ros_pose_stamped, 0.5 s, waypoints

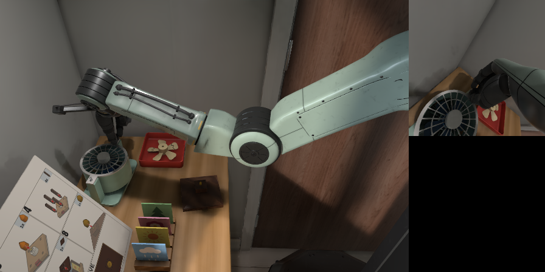R 751 -238 863, 3 1 -100, 13 -99 0, 15, tips 20 39 149, 31 73 150, 8 74 149, -13 50 72. Base. Camera 468 411 1426, 3 -76 -65, -100 -4 0
pose: {position: {x: 0.7514, y: -0.2375, z: 0.8632}, orientation: {x: -0.998, y: -0.064, z: -0.014, w: 0.002}}
gripper: {position: 0.0146}
thumb: {thumb_x: 0.0200, thumb_y: 0.0395, thumb_z: 0.1489}
index: {index_x: 0.0313, index_y: 0.0729, index_z: 0.1497}
middle: {middle_x: 0.0081, middle_y: 0.0735, middle_z: 0.1493}
ring: {ring_x: -0.0132, ring_y: 0.0502, ring_z: 0.0718}
base: {forward: 0.0000, left: 0.0000, turn_left: 0.000}

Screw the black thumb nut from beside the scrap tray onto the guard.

pose: {position: {x: 0.7515, y: -0.2376, z: 0.8629}, orientation: {x: -0.998, y: -0.066, z: -0.013, w: 0.002}}
gripper: {position: 0.0217}
thumb: {thumb_x: 0.0198, thumb_y: 0.0347, thumb_z: 0.1489}
index: {index_x: 0.0315, index_y: 0.0773, index_z: 0.1499}
middle: {middle_x: 0.0081, middle_y: 0.0781, middle_z: 0.1494}
ring: {ring_x: -0.0132, ring_y: 0.0494, ring_z: 0.0726}
